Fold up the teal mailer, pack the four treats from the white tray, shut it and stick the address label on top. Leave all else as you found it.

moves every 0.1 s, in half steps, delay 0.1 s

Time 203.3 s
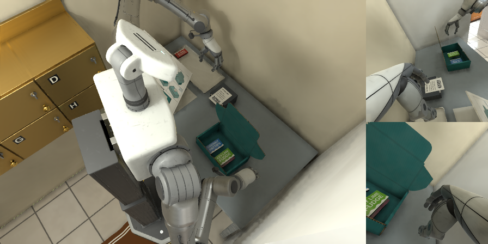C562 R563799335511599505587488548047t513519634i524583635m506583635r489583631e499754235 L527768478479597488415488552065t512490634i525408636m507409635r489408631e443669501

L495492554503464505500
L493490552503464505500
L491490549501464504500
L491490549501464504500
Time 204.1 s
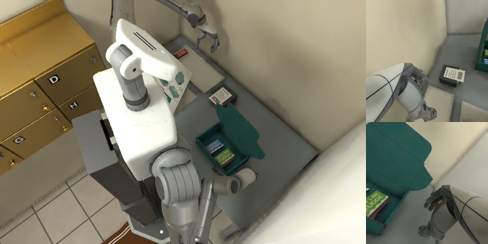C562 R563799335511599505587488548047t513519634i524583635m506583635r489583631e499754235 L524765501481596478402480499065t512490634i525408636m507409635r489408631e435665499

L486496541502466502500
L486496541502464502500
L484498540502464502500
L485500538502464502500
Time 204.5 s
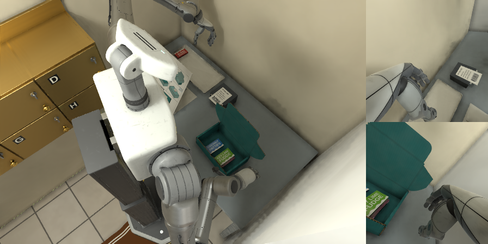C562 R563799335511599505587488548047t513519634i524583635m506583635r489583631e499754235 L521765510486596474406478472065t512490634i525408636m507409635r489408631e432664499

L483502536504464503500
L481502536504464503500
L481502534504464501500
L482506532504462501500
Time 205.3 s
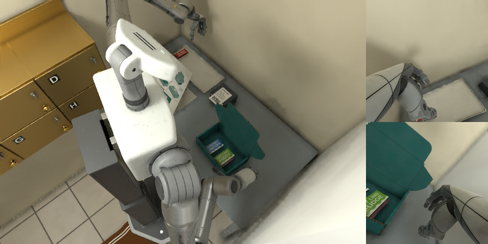C562 R563799335511599505587488548047t513519634i524583635m506583635r489583631e499754235 L514768526499596473437478426065t512490634i525408636m507409635r489408631e428666498

L480514528506464501500
L480516528506464501500
L476520527506464501500
L476522525506464501500
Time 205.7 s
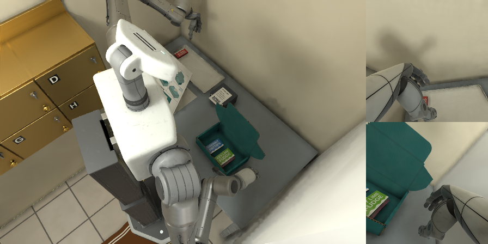C562 R563799335511599505587488548047t513519634i524583635m506583635r489583631e499755235 L509772532505597477460481411065t512490634i525408636m507409635r489408631e428668498

L477526523506464503500
L481524522508466503500
L488514513506480503500
L496504501502494500500
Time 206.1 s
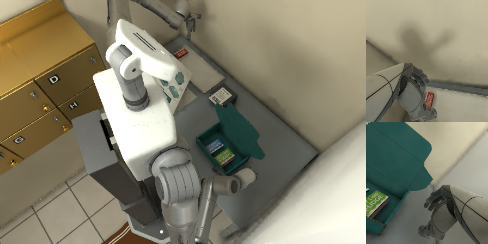C562 R563799335511599505587488548047t513519634i524583635m506583635r489583631e499755235 L505778538509598483484484403065t512490634i525408636m507409635r489408631e430672499

hold
hold
L498496498
hold
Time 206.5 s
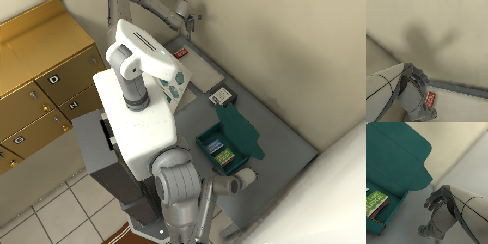C562 R563799335511599505587488548047t513519634i524583635m506583635r489583631e499755235 L505778538509598483485484402065t512490634i525408636m507409635r489408631e429672499

hold
L501496496
hold
L499496496
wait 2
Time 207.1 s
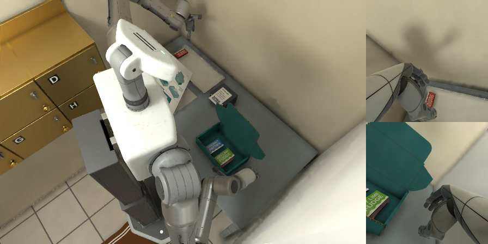C562 R563799335511599505587488548047t513519634i524583635m506583635r489583631e499755235 L505778538509598483485484402065t512490634i525408636m507409635r489408631e429672499

L491512507504484503500
L484528516506468503500
L481536520508464503500
L479536519507464505500
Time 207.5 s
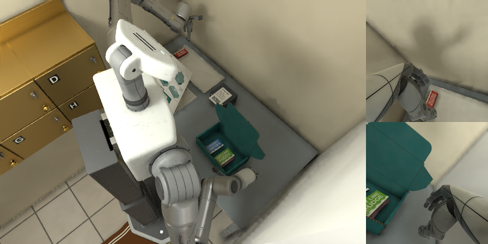C562 R563799335511599505587488548047t513519634i524583635m506583635r489583631e499755235 L503783541510599488504488401065t512490634i525408636m507409635r489408631e432676500

L477540519507464505500
L477544519509466507500
L475550519509466507500
L475556519509464507500
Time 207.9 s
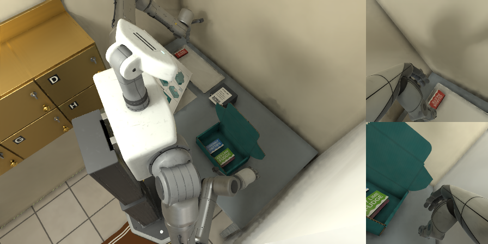C562 R563799335511599505587488548047t513519634i524583635m506583635r489583631e499755235 L498794546508600495530493405065t512490634i525408636m507409635r489408631e437685500

L477564519509464507500e547558496
L477576517507468509500
L482586512507474509500
L487584506505482505500
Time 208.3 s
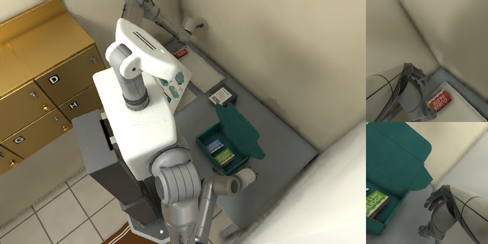C562 R563799335511599505587488548047t513519634i524583635m506583635r489583631e499754235 L493811551502600501553500415065t512490634i525408636m507409635r489408631e447700498

L494550501504492503500
hold
L499498496502500500500
hold
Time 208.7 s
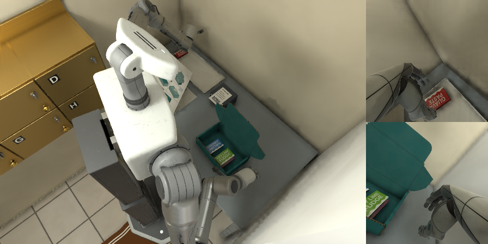C562 R563799335511599505587488548047t513519634i524583635m506583635r489583631e499754235 L492817551501600503556502417065t512490634i525408636m507409635r489408631e450706497

L500502498t500498500i500501500m500502500r500502500
L502518500500498500500t500499500i499500500m499500500r500504500
L502536502500496500500t501491500i499505500m500502500
L500542502502496500500t500499500i500501500r500501500
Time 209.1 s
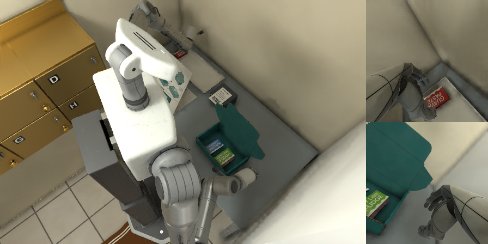C562 R563799335511599505587488548047t513519634i524583635m506583635r489583631e499754235 L493822552501600502557502418061t512487634i525410636m506410635r489411631e453710495

L500538500502496500500t500499500m500501500r500501500e526534483
L500530498t500501500i500501500m500502500
L501522496
L501514492m500501500
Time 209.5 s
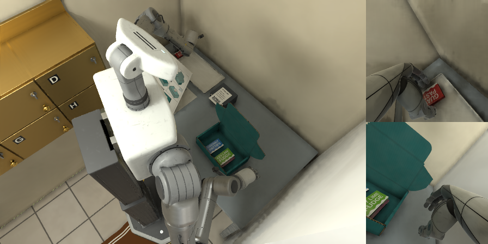C562 R563799335511599505587488548047t513519634i524583635m506583635r489583631e499754235 L493830552500600503559502419058t513486634i525412636m507412635r489412631e457717492

L505506491
L505506491
L503508492
L503504496
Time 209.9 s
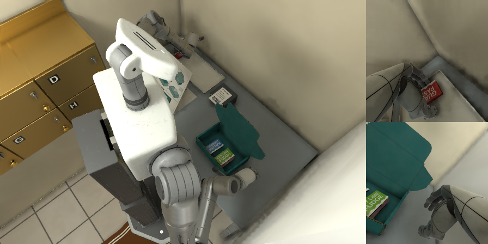C562 R563799335511599505587488548047t513519634i524583635m506583635r489583631e499754235 L494832550500600503559502419058t513486634i525412636m507412635r489412631e458719491

hold
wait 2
Lt501497500i500503500m500504500r500504500
Lt501495500i500505500m500505500r500505500
Li500505500m500505500r500505500
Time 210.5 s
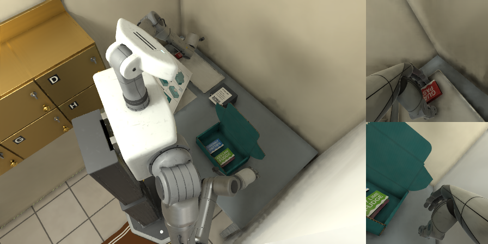C562 R563799335511599505587488548047t513519634i524583635m506583635r489583631e499754235 L494832551501600503559502419054t513484634i525414636m507414635r489414631e458719491

Lt501496500i500505500m500505500r500505500
Lt501496500i500506500m500505500r500505500
Lt501496500i500506500m500505500r500505500
Lt500501500i500506500m500505500r500505500
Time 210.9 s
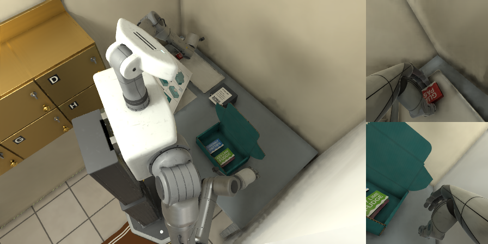C562 R563799335511599505587488548047t513519634i524583635m506583635r489583631e499754235 L494832551501600503559502419043t514480634i525421636m507420635r489421632e458719491

Lt500498500i500502500m500501500r500506500
Lt501491499i500504499r500501500
Lt501484497i500505498m500501499r500501499
Lt502482497i499507498m500503499r500502499
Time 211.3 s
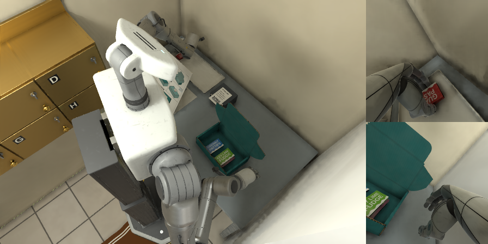C562 R563799335511599505587488548047t513519634i524583635m506583635r489583631e499754235 L494832551501600503559502419042t513480634i525423636m507422636r489423632e458719491

Lt501484497i499509498m500505498
Lt501485497r500502499
Lt501485497m500505499
Lt501485497
L499482496t501485497
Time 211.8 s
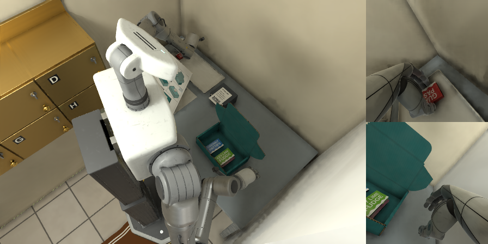C562 R563799335511599505587488548047t513519634i524583635m506583635r489583631e499754235 L494832551501600503559502419040t514479634i525423635m507422635r489422631e458719491

L499454496t501485497r500501500
L501426494500502500500t501485497
L506406485500506500500t501485498e469422532
L516400470502514500500t501485498r500502500e466416528
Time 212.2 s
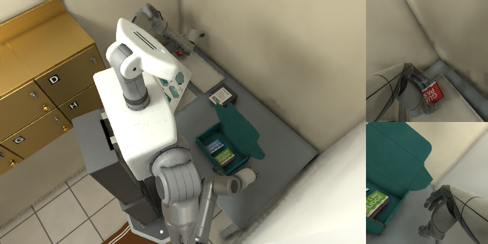C562 R563799335511599505587488548047t513519634i524583635m506583635r489583631e499754235 L495818549501600504557503418040t514479634i525423635m507422635r489422631e452707496

L527406451502524500500t501485498e465426519
L535424436502530500500t501484497e470442512
L540442427502534500500t501484497e483462508
L543456423504536501500t501484497e489474505
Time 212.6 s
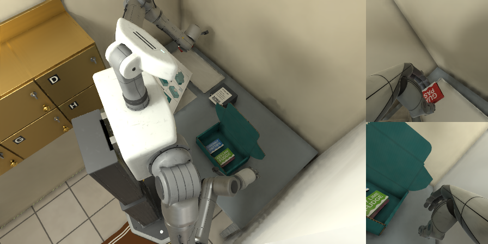C562 R563799335511599505587488548047t513519634i524583635m506583635r489583631e499754235 L502802537502600507538506408040t514479634i525423635m507422635r489422632e445694500

L543462421504538501500t501484497r500503499e495482503
L541468423502538500500t501484497e498490502
L539474423502538498500t501484497e498490502
L537476422504538499500t501485497r500502500
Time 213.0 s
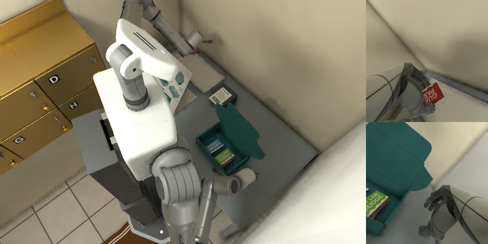C562 R563799335511599505587488548047t513519634i524583635m506583635r489583631e499755235 L511795521504599509510509401040t514479634i525423635m507422635r489422631e444691500

L535476422504536499500t501484497
L533478424502536498500t501484497
L530480425503538496500t501484497
L529480423503538496500t501485497e508500499
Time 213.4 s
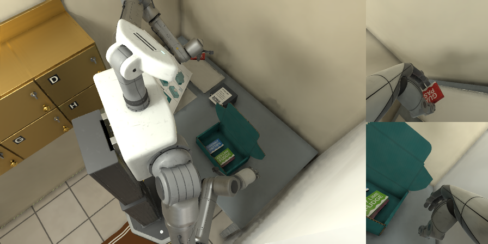C562 R563799335511599505587488548047t513519634i524583635m506583635r489583631e499755235 L519790505508599511482513402040t514479634i525423635m507422635r489422632e444691500

L526480425503538496500t501485497
L524482425503538496500t501484497
L521484424503536496500t501484497
L518484426503536496500t501484497
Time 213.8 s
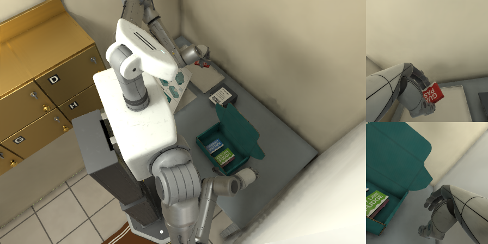C562 R563799335511599505587488548047t513519634i524583635m506583635r489583631e499754235 L525786489513598511456516412040t514479634i525423635m507422635r489422632e445692500

L514484425501538496500t501485497e502500500
L510484427501538496500t501485497e502498500
L508486426501538496500t501484497e502500500
L504490428499536496500t501484497e502504498
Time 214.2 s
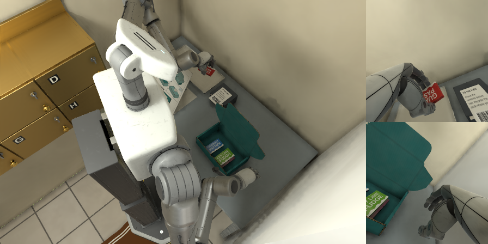C562 R563799335511599505587488548047t513519634i524583635m506583635r489583631e499754235 L528783473519598508433519428040t514479634i525423635m507422635r489422632e446693500

L500492427499536496500t501484497e496506499
L496498427499538496500t501485497e496510497
L492502426499538496500t501484497e498510498
L486508425497538495500t501484497e496512497
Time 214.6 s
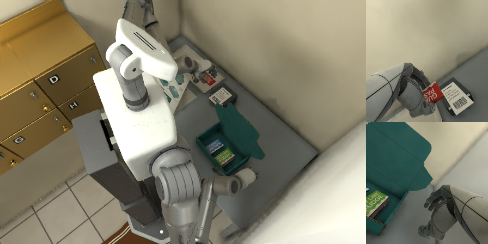C562 R563799335511599505587488548047t513519634i524583635m506583635r489583631e499754235 L528783458523597502416521450040t514479634i525423635m507422635r489422632e446695499

L478514426496538497500t501484497e494514497
L472520425496538499500t501484497r500503499e494516497
L468528423496538499500t501484497e499522496
L467534419496536501500t501484497
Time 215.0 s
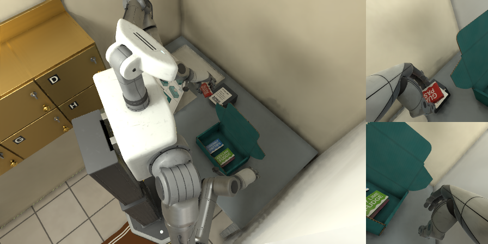C562 R563799335511599505587488548047t513519634i524583635m506583635r489583631e499754235 L523787441524597494406522475040t514479634i525423635m507422635r489423631e445699499

L466542413495534503500t501484497r500502500
L473542405497530506500t501484497
L482540399499524508500t501484497e554564477
L502532395501516508500t501484497e577570468
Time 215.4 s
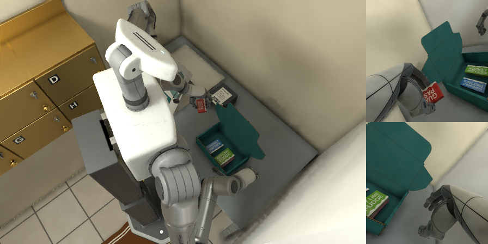C562 R563799335511599505587488548047t513519634i524583635m506583635r489583631e499754235 L518796420518598488402518497040t514479634i525423635m507422635r489422632e452711495

L523522394505506511500t501484497r500503499e595578454
L540516397506496513500t501484497e609582438
L553510404508490513500t501484497e615574425
L559516411510486514500t501484497e609570414
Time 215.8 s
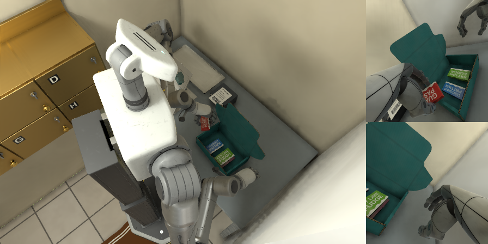C562 R563799335511599505587488548047t513519634i524583635m506583635r489583631e499755235 L526801399510599492401509496040t514479634i525423635m507422635r489423631e474729482

L560530415511486512500t500484497r500502500e596566404
L549554434507488509500t500484497e564558414
L531580462505490505500t500484497e527548435
L512588486t500484497r500503499e500538458
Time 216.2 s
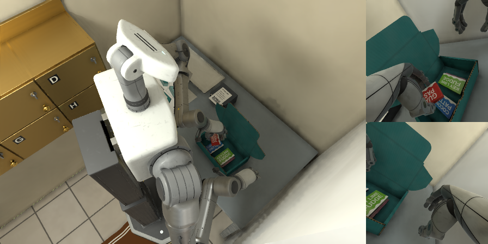C562 R563799334511599505587488548047t513519634i524583635m506583635r489583631e499754235 L536813385502600498401502487040t514479634i525423635m507422635r489422632e489742464

L502576498t500484497e489528476
L497562504t500484497e488520486
L497548504t500484497r500502500
L498532502t500484497
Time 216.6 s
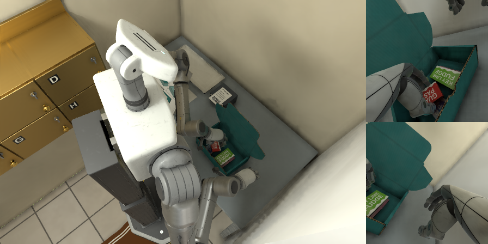C562 R563799335511599505587488548047t513519634i524583635m506583635r489583631e499754235 L537827384503600498401502487040t514479634i525423635m507422635r489423631e487747459

L498516502t500484497
Lt500484497r500503499
Lt500484497
Lt500484497
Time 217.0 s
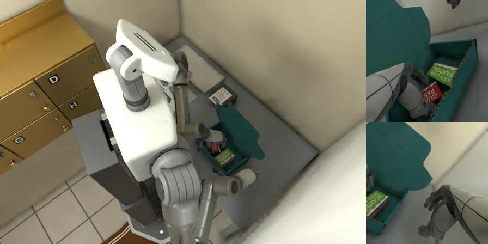C562 R563799335511599505587488548047t513519634i524583635m506583635r489583631e499754235 L537829384503600498401502487040t514479634i525423635m507422635r489423631e486748459

Lt500484497r500502500
Lt500484497
L497500504t500484497
Lt500484497
Lt500484497
Lt500484497
Lt500484497
Lt500488498i500506499m500503499
Lt500496500i500502500m500501500r500501500
Lt500501500i500499500m500499500r500499500
hold
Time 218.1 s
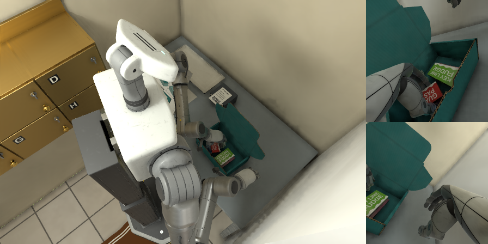C562 R563799335511599505587488548047t513519634i524583635m506583635r489583631e499754235 L537829385503600498401502487044t513481634i525421636m507421636r489421632e486748459

Li500499500m500499500r500499500
Lt500501500i500499500m500499500r500499500
Lt500503500i500497500m500497500r500497500
Lt499506500i500493500m500493500r500492500
Lt499506500i500493500m500493500r500492500
Lt500503500
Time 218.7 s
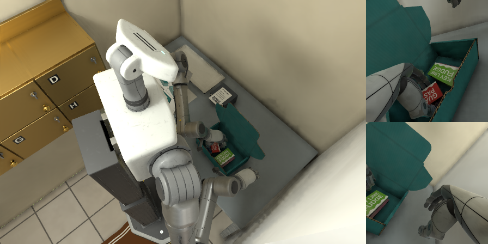C562 R563799335511599505587488548047t513519634i524583635m506583635r489583631e499754235 L537830385503600498401502487055t513486634i525414636m507414636r489414632e486748459

Lt500500499
Lt500499500
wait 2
L500498500
L500484502500496500500
L500470502500492500500
L500466502500490500500e507492505
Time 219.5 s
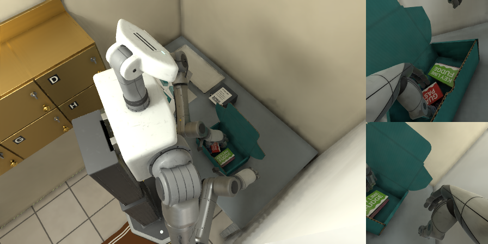C562 R563799335511599505587488548047t513519634i524583635m506583635r489583631e499754235 L537827385503600498401502485057t513486634i525413636m507413636r489412632e485747459

L500468502500492500500
L500478500500496500500
hold
hold
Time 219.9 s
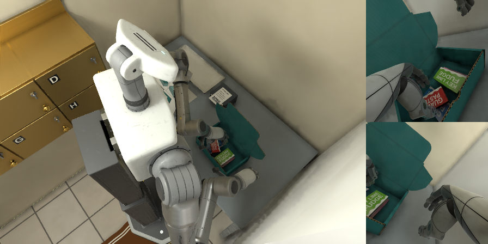C562 R563799335511599505587488548047t513519634i524583635m506583635r489583631e499754235 L537822385503600498402502480057t513486634i525413636m507413636r489412632e487746460

hold
hold
L500500502 B499500500
L501500504 B498499500
L503498505 B497499500
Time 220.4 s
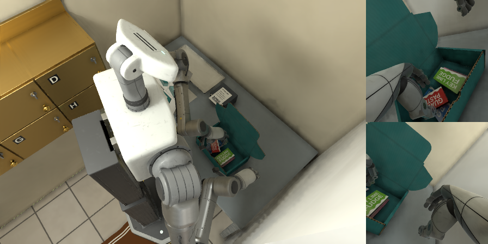C562 R563799334511599505587488548047t513519634i524583635m506583635r489583631e499754235 L537822385503600498402502480057t513486634i525413636m507413636r489412632e486746460

L505498505 B496499500
L505498505 B495499501
L507498507 B494498501
L511498510 B492498500
